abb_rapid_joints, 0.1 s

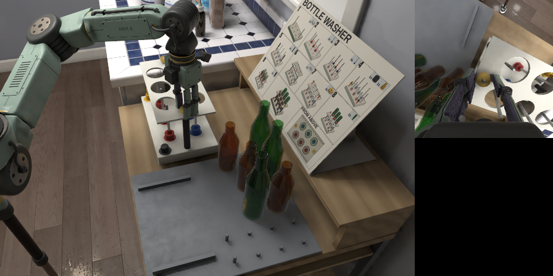R joints -72 107 72 102 -110 -103 119, 667 140 995, 0 1 -100, -43 90 1, 37. Torso joints 616. Base. Camera 527 -566 1582, 20 68 -70, 96 -27 1
MoveAbsJ [-71.7,106.6,72.1,102.4,-110.2,-103.5,118.7], vmax, fine, tool0;
g_MoveTo 37.3;
Set_torso [615.9];
Set_base [0.0,0.0,0.0];

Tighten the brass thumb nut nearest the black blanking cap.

MoveAbsJ [-72.3,108.6,73.7,102.2,-111.8,-101.6,103.4], vmax, fine, tool0;
Set_base [0.2,0.0,0.0];
